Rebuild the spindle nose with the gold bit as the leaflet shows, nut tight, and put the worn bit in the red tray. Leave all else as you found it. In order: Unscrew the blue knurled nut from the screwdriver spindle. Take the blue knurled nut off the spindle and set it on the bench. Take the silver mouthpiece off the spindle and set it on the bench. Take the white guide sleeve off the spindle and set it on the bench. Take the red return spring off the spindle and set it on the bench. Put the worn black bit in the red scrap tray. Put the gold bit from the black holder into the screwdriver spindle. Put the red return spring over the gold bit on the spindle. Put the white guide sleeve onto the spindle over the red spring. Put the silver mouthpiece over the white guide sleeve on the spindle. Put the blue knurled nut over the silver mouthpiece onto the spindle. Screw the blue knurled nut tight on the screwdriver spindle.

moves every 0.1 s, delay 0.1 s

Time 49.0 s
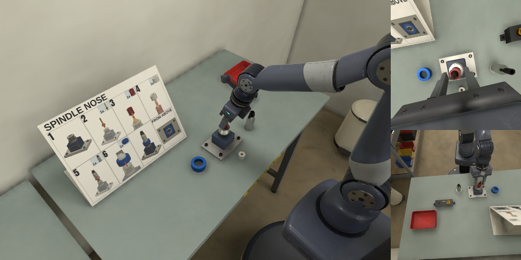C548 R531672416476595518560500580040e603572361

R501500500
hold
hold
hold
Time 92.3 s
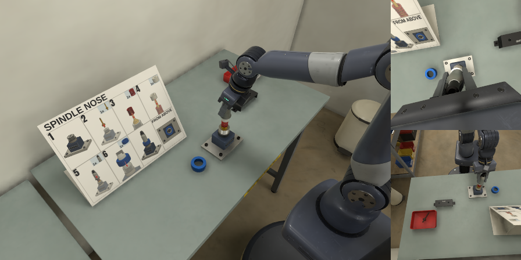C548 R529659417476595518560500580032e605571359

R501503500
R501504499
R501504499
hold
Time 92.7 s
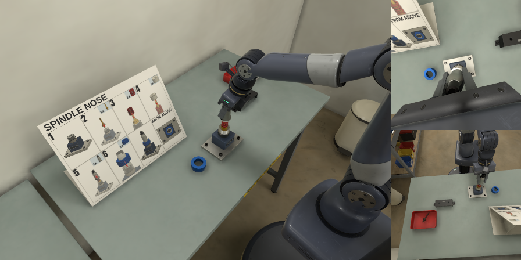C548 R529661417476595518560500580032e605571359

hold
hold
R501506500
R501513500
R501516500
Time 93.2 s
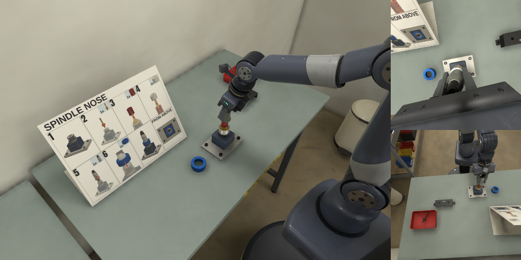C548 R529664417476595518560500580032e604571360

R501515500
R501514500
R501514500
R501510501
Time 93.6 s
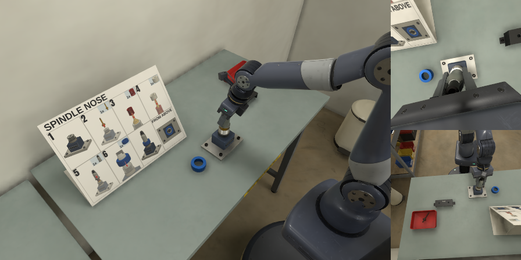C548 R529671417476595518560500580032e602572362

R501507500
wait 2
R501501500
hold
R501501500500500500536
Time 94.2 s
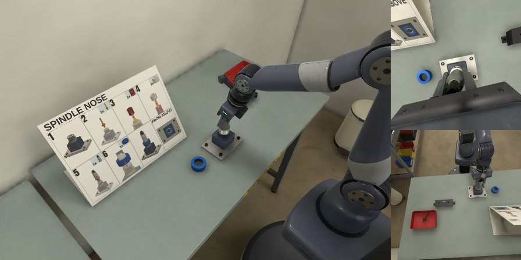C548 R529673417476595518560500580032e600573363

hold
R501501500
hold
hold
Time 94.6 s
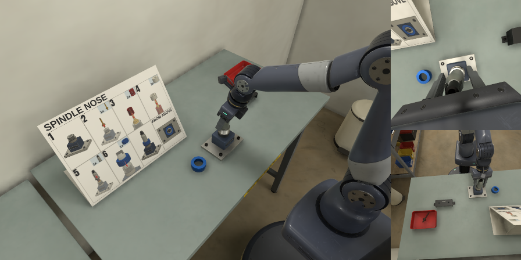C548 R529674417476595518560500580058e600573363

hold
R501497499
R505485497
R509471495
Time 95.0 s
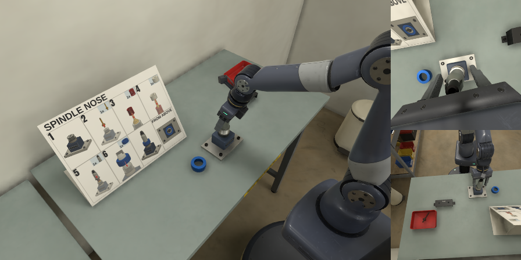C548 R529673417476595518560500580068e601573363

R511459493
R510454490499500499500
R499463483498498498500
R484477475498496497500
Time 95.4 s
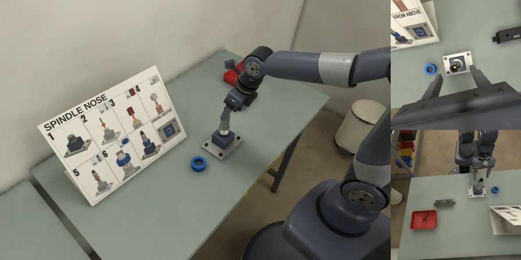C548 R533655413476596518560500580068e610570356

R471495470497494495500
R464509468496493493500
R463521470495492493500
R467528473495492493500
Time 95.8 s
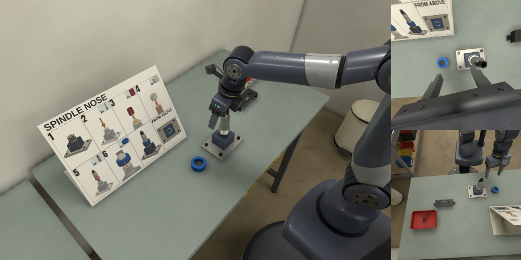C548 R522653402482598512554499584068e604571356

R474536478495492493500
R481543483495491493500
R488548489496492493500
R494548493497493494500
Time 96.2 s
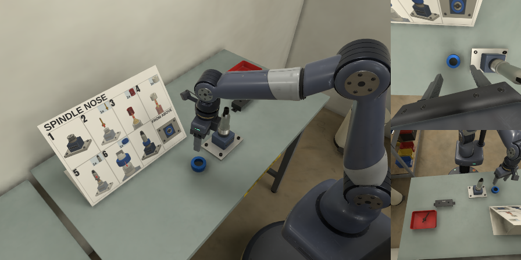C548 R509671391494600503541500591068e586577361

R498538496498495496500
R500526499499497498500
R501513500
R502504500500500500500
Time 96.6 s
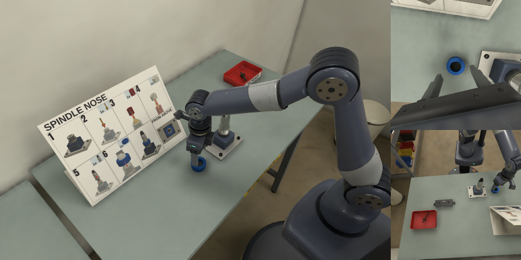C548 R507687390500600500535500594068e576583364

hold
hold
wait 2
R501508500
R500516501
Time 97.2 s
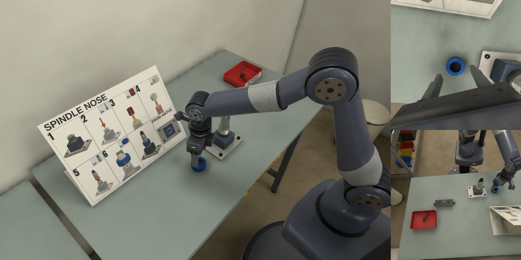C548 R508687390500600500535500594068e575584364

R500517500
R501513500
R502511500
R501508500
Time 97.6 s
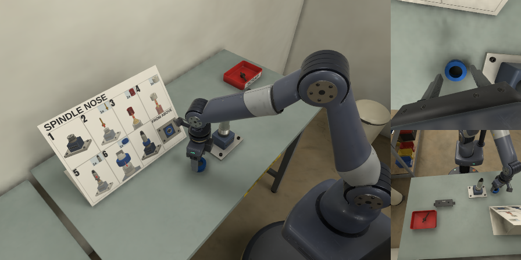C548 R507694390500600500535500594068e572586365

R501504500
hold
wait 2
R501499500500500500473
hold
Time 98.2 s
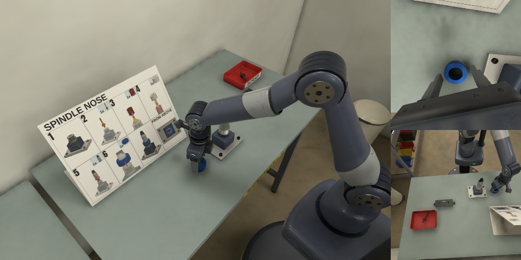C548 R507696390500600500535500594068e571587366

hold
hold
hold
hold
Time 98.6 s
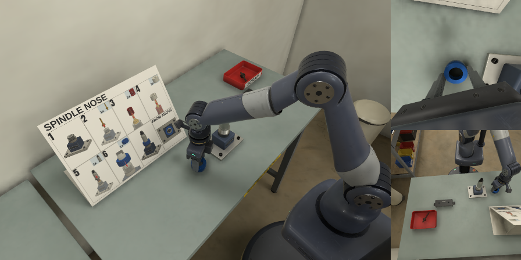C548 R507696390500600500535500594054e571587366

R501495500500499500500
R501486500500496500500
R501473501500487500500
R502460502500475500500
R504453504500467500500
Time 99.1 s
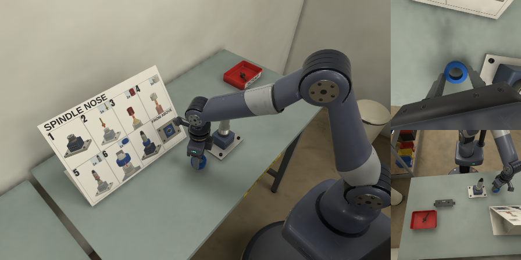C548 R507690390500600500526500597054e574585365

R506454505500463500500
R507458507500462500500
R508460509500460500500
R510464511500461500500
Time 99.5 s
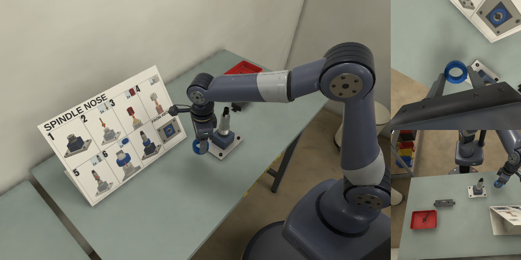C548 R509671392500600500473500596054e582580363

R513466514500461500500
R516470517500461499500
R519473521500461500500
R523477526500461500500
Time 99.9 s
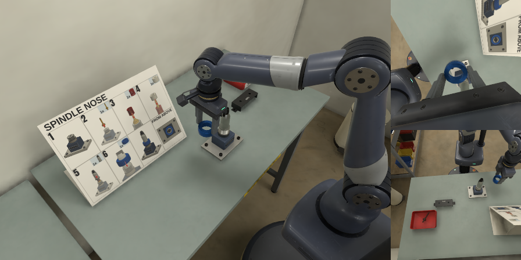C548 R514656398500600500424500564054e588577363

R527480529500461500500
R528487531501463500500
R528495530501468500500
R522504523500476500500
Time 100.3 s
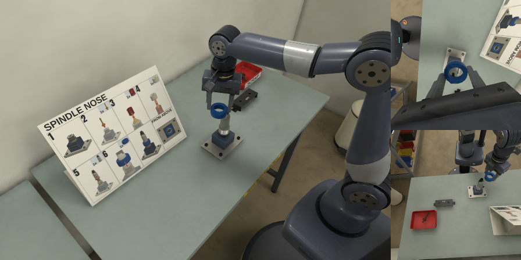C548 R524648410500600500401500512054e595575364

R511511511500488500500
R503511502
hold
hold
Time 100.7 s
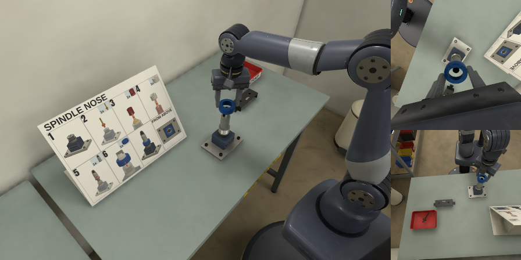C548 R530651416500600499401500490054e596575366

hold
R501502500
R501506499
R501514499
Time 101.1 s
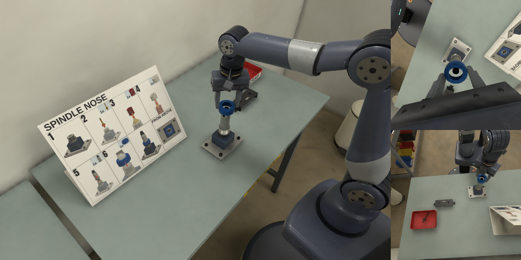C548 R530652416500600500401500490054e596575366

R500522500
R500527500
R501529500
R501527500
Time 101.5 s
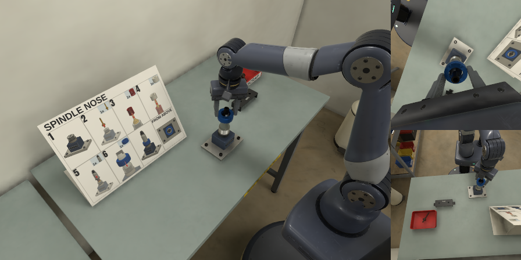C548 R530661416500600500401500490054e594576367

R501523500500498500500
R502516499500492500500
R502509499500485500500
R501504500500481500500
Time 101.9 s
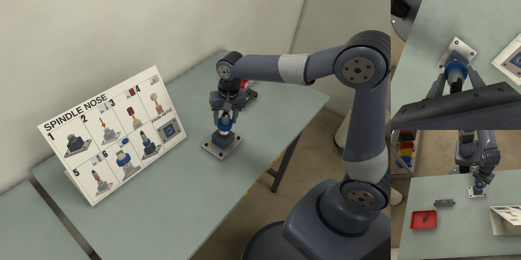C548 R530672416500600500402500482054e592577369

R501502500500480500500
R501501500500481501500
R501501500500481501500
R501501500500481500500
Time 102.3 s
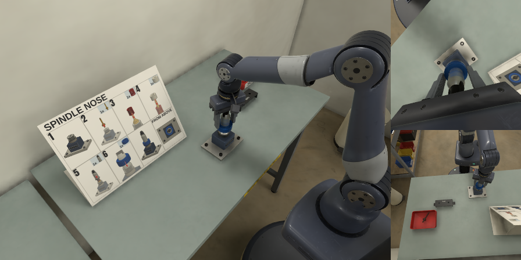C548 R530673416500600500411500454054e591577370

R501501500500482500500
R501500500500488500500
R501500500
hold
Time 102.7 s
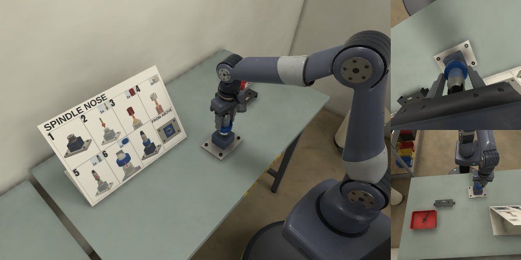C548 R530673416500600500423500436054e591577370

hold
R501500500
R501502500
R501503500
R501502500500504500500
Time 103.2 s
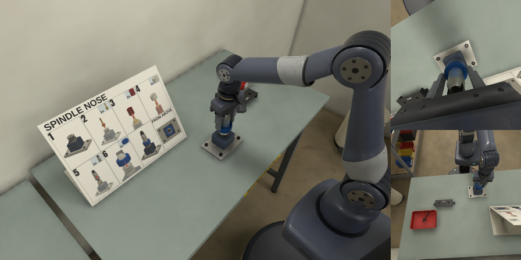C548 R530674416500600500423500436054e591578370

R502501500500523500500
R502501500500544500500
R502501500500554500500
R502501500500555500500
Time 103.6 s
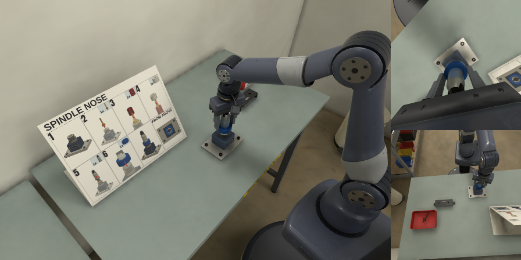C548 R530674416500600500406500465054e591578370

R502501500500556500500
R501501500500556500500
R501501500500556500500
R501501500500557500500
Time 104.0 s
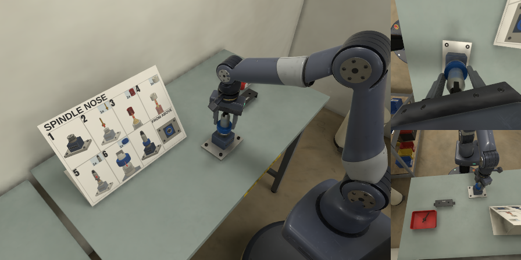C548 R530674416500600500411500545054e591578370

R501501500500556500500
R501501500500556500500
R501501500500555500500
R501500500500556500500
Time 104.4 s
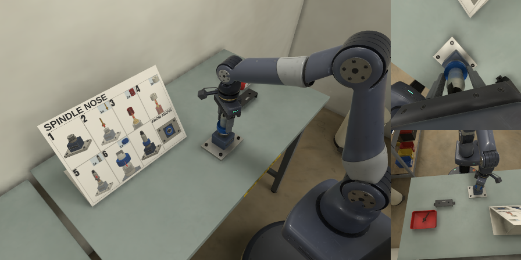C548 R530674416500600500474500596054e591578370

R501501500500557500500
R502501500500556500500
R502501500500555500500
R502501500500556500500
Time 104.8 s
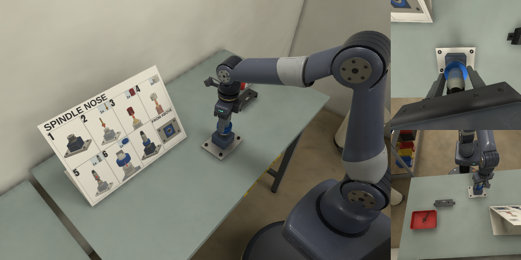C548 R531675416500600500554500584054e591578370

R501500500500556500500
R501500500500555500500
R501500500500556500500
R501500500500556500500
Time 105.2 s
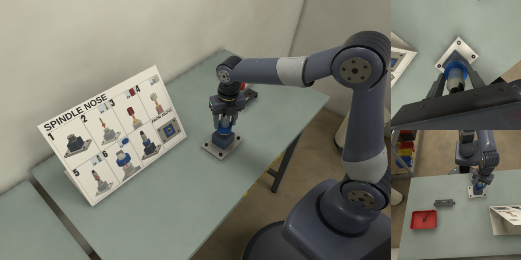C548 R531675416500600500599500517054e591578370

R502500500500555500500
R502500501500555500500
R502500501500556500500
R502500500500555500500
